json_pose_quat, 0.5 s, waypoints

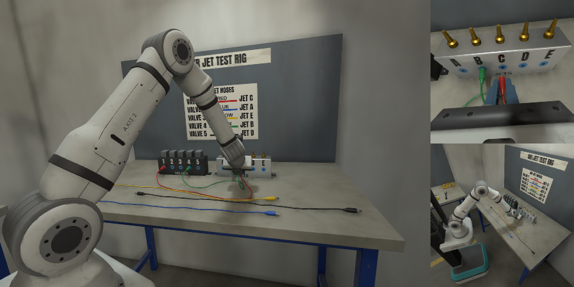R 739 -9 48, 74 23 -64, 30 -95 0, 12. Base. Camera -58 -398 370, 82 53 -21, 53 -85 -6
{"arm": {"position": [0.739, -0.009, 0.048], "rotation": [0.065, -0.894, -0.135, -0.422], "gripper": 0.012}, "base": [0.000, 0.000, 0.000]}

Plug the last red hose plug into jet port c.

{"arm": {"position": [0.743, -0.010, 0.049], "gripper": 0.000}}
